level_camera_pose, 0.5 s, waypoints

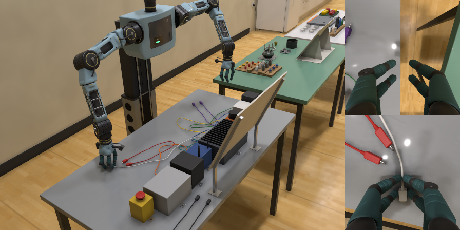R -367 1036 1369, 0 100 0, -26 0 -96, 1, tips 19 -8 131, 19 8 131, -19 17 131, -19 -16 131. L 308 930 2095, 0 100 0, 60 0 80, 25, tips 19 21 131, 19 -21 131, -19 -21 131, -19 21 131. Base. Camera 1051, -3 49 87, 100 6 0
R408759592500600500474500404001t500500500i500500500m500500500r500500500 L577733774500600500560500580025t500500500i500500500m500500500r500500500 B500500500

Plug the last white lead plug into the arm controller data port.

R408760592500600500474500404000t500509499i500490498m500495499r500505499 Li500499500
